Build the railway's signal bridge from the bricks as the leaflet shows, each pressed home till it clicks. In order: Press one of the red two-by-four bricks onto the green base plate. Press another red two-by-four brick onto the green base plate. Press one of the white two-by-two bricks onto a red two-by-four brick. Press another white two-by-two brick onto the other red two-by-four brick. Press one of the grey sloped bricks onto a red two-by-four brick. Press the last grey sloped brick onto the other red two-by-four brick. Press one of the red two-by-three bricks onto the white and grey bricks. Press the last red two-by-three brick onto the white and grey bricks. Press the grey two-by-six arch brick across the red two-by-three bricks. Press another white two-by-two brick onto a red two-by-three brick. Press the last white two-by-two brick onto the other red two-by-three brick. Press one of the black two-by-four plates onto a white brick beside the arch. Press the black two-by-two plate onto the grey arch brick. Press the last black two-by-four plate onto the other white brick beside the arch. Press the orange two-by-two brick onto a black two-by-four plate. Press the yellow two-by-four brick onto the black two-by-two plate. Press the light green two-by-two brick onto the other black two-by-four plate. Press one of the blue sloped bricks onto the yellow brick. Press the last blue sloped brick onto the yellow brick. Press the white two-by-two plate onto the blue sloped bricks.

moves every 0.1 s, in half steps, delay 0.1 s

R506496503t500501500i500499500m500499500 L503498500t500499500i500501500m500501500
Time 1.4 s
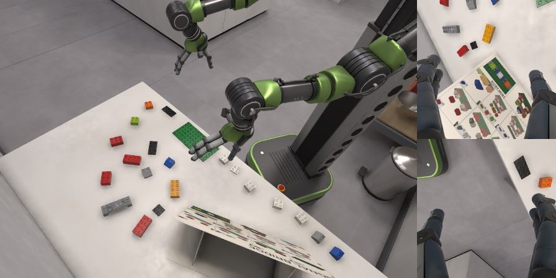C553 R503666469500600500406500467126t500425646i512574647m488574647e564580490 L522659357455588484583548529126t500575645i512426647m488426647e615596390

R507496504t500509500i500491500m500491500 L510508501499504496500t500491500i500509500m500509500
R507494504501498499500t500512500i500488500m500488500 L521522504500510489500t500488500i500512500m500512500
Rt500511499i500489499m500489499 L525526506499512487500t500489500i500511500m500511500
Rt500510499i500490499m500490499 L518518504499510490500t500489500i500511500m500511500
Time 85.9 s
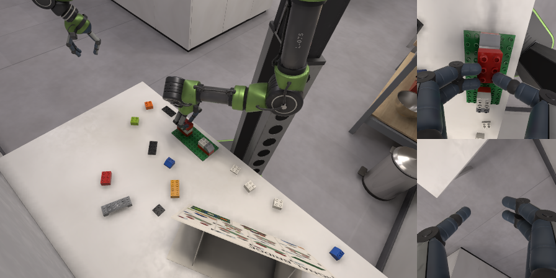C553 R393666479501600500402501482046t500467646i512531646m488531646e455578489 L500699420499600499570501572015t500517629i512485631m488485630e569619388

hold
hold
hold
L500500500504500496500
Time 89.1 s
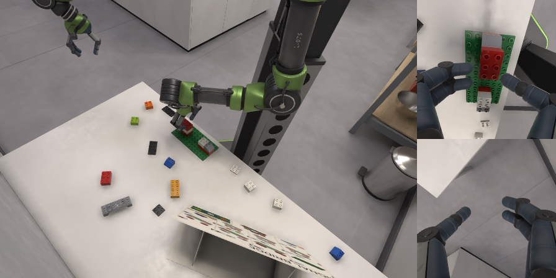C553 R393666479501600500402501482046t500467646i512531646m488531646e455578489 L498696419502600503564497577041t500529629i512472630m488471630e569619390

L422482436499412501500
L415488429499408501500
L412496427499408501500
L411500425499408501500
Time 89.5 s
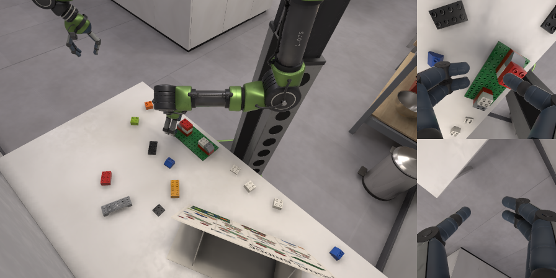C553 R393666479501600500402501482046t500467646i512531646m488531646e455578489 L485693408501600503519497598045t500531629i512470630m488470630e565620394

L409504424497408500500
L408506422497408500500
L408508425497410500500
L408510425496410501500
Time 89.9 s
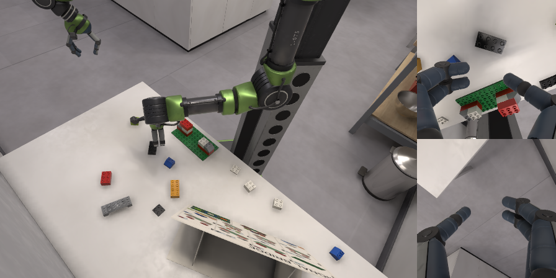C553 R393666479501600500402501482046t500467646i512531646m488531646e455578489 L469694395500600503464498593045t500531629i512470630m488470630e557621394

L408514425496410501500
L408516425496410501500
L409518427499412501500
L411520428499412501500
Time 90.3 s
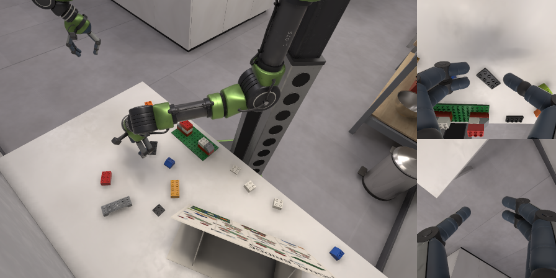C553 R393666479501600500402501482046t500467646i512531646m488531646e455578489 L453697382500600501421499562045t500531629i512470630m488470630e547621392

L414524431497414500500
L419528436497418500500
L429532443496426501500
L439534453496436501500
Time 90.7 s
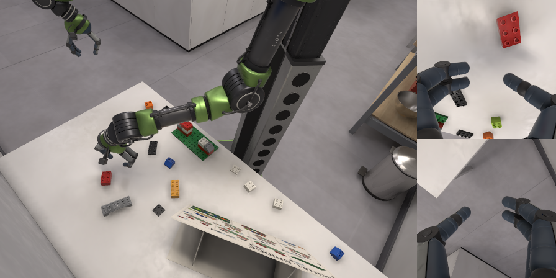C553 R393666479501600501402501482046t500467646i512531646m488531646e455578489 L438701370501600501401500515045t500531629i512470630m488470630e534619388

L456534468496454501500
L472532480499472501500
L487522490499486501500
hold
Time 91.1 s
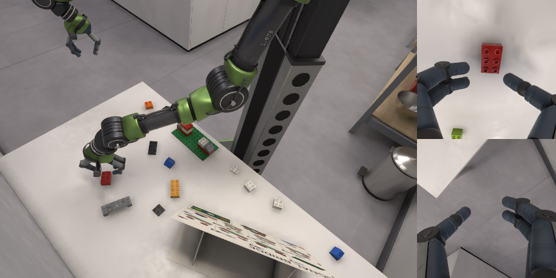C553 R393666479501600501402501482046t500467646i512531646m488531646e455579489 L431707364500600501401500489045t500531629i512470630m488470630e525617386

hold
hold
L504504501t500496500i500504500m500504500
L503510500t500488500i500512500m500512500
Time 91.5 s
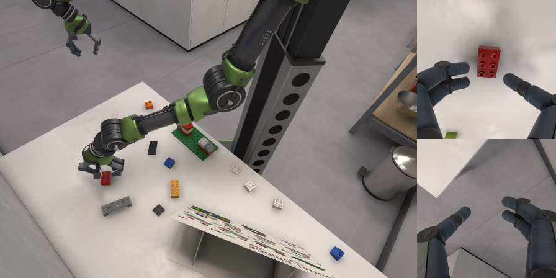C553 R393666479501600501402501482046t500467646i512531646m488531646e455578489 L430708364500600500401500487045t500531629i512470630m488470630e525617386

L503514500t500488500i500512500
L503512500t500498500i500501500m500501500
L501510501t500495498i500504499m500504499
L501508501t500498500i500501500m500501500
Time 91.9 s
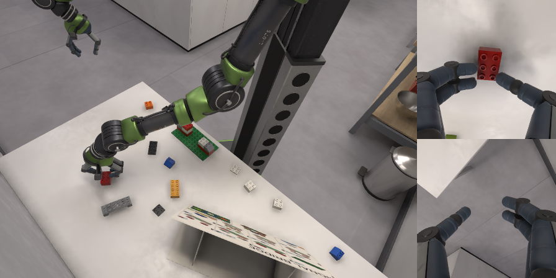C553 R393666479501600501402501482046t500467646i512531646m488531646e455578489 L430710364500600500401500487027t500522629i512479631m488478630e524617386

L500508500t500494498i500505499m500505499
L503508500t500493497i500506498m500506498
L503506500t500499500i500501500m500501500
Lt500502502m500500501
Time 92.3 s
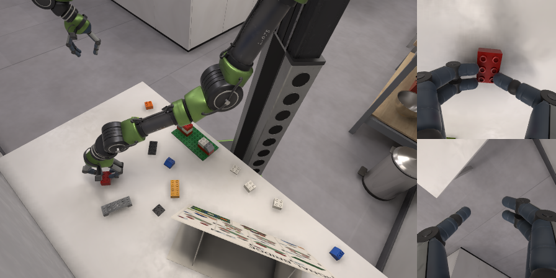C553 R393666479501600500402501482046t500467646i512531646m488531646e455578489 L430712364500600500401500487016t500516627i512483629m488483629e523616385

Lt500504503i500499502
Lm500499501
Lt500504503i500500501m500500501
Lt500499502i500504500m500504500
L503504500t500497502i500505500m500505500
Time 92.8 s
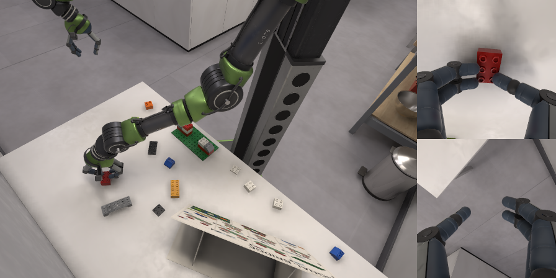C553 R393666479501600500402501482046t500467646i512531646m488531646e455578489 L430712364499600500401499487017t500516628i512483631m488483631e522616385

Lt500497501i500501500m500501500
Lt500500499i500502499m500502499
L504504501t500498498i500504498m500504498
L507486501
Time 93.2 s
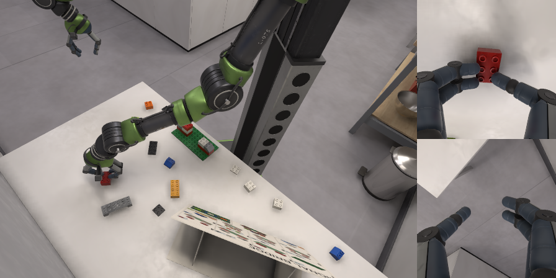C553 R393666479501600500402501482046t500467646i512531646m488531646e455578489 L430712364499600500401499487015t500516628i512483631m488483631e522616385

L510462504500506500500i500503499m500503499
L524440516500522500500
L544432530500542500500
L569442549500562500500t500495498i500504499m500503499
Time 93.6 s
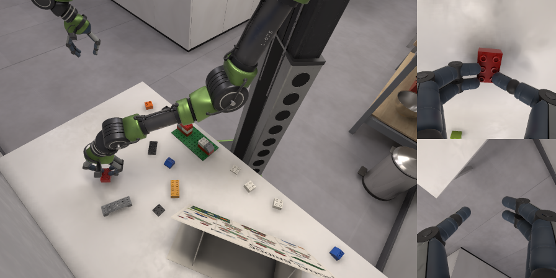C553 R393666479501600501402501482046t500467646i512531646m488531646e455578489 L433704366500600500400500498015t500516629i512484631m488484631e530619387

L583454561500574500500
L595470569501582499500t500494497i500505498m500504498
L600482575501584499500
L606492578501588499500t500493496i500506497m500506497
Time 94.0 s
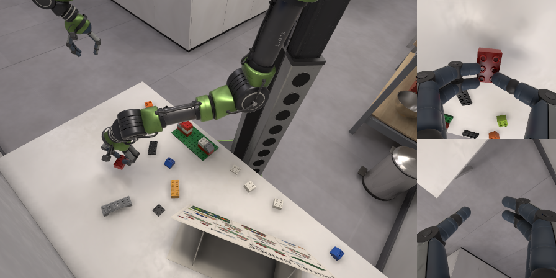C553 R393666479501600500402501482046t500467646i512531646m488531646e455578489 L449698377500600499409500542015t500516629i512484631m488484631e546621391

L608498579501588499500
L603502575501586499500
L595504569503580500500t500491495i500507496m500507496
L579506556503566500500
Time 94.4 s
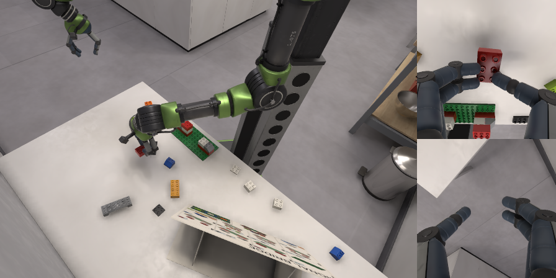C553 R393666479501600500402501482046t500467646i512531646m488531646e455578489 L466698390500600499442500581015t500516629i512484631m488484631e559621395

L561506544501552499500
L535504527501532499500
hold
L506500503
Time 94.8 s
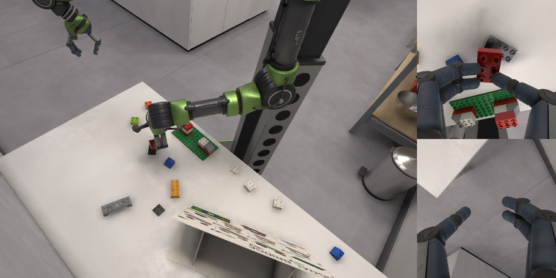C553 R393666479501600500402501482046t500467646i512531646m488531646e455578489 L474698395500600500463500593015t500516629i512484631m488484631e563620395

hold
hold
B502504505
B505514519
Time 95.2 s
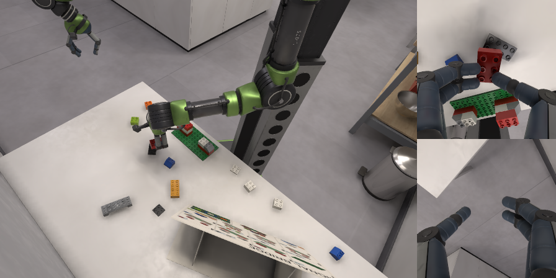C553 R393666478501600500402501482046t500467646i512531646m488531646e454578488 L474698395500600500462500593015t500516629i512484631m488484631e563620395

B510527537
B513537550
B514538552
B512532543
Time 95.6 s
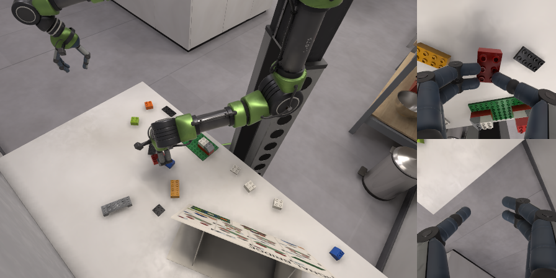C553 R388666442501600501405501469046t500467646i512531646m488531646e448578460 L480699370500600500451500587015t500516629i512484631m488484631e567620381

B507518525
hold
hold
hold
